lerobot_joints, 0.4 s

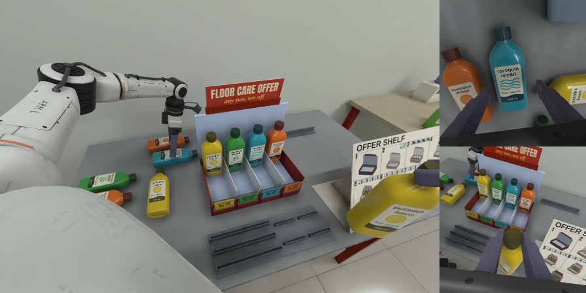R joints 119 64 -101 116 120 -51 -16, 468 -117 385, 32 67 -67, 90 -44 -1, 32. L joints 94 58 -118 62 97 -81 -36, 464 541 92, -20 13 -97, -63 -78 3, 88. Torso joints 396. Base. Head 36 42. Camera 138 49 592, 60 44 -67, 59 -81 0
{"right_j1.pos": 119.1, "right_j2.pos": 63.8, "right_j3.pos": -101.3, "right_j4.pos": 115.6, "right_j5.pos": 119.9, "right_j6.pos": -51.4, "right_j7.pos": -15.7, "right_grip.pos": 25, "left_j1.pos": 93.9, "left_j2.pos": 57.6, "left_j3.pos": -117.8, "left_j4.pos": 61.6, "left_j5.pos": 97.0, "left_j6.pos": -81.2, "left_j7.pos": -36.2, "left_grip.pos": 69, "t1.pos": 395.9, "forward.pos": 0.0, "left.pos": 0.0, "turn_left.pos": 0.0, "pan.pos": 36.0, "tilt.pos": 42.0}

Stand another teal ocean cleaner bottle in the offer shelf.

{"right_j1.pos": 119.1, "right_j2.pos": 64.0, "right_j3.pos": -101.2, "right_j4.pos": 115.6, "right_j5.pos": 120.1, "right_j6.pos": -51.4, "right_j7.pos": -15.9, "right_grip.pos": 0, "left_j1.pos": 92.7, "left_j2.pos": 55.1, "left_j3.pos": -118.2, "left_j4.pos": 59.9, "left_j5.pos": 95.6, "left_j6.pos": -80.6, "left_j7.pos": -36.2, "left_grip.pos": 69, "t1.pos": 396.1, "forward.pos": 0.0, "left.pos": 0.0, "turn_left.pos": 0.0, "pan.pos": 36.0, "tilt.pos": 42.0}
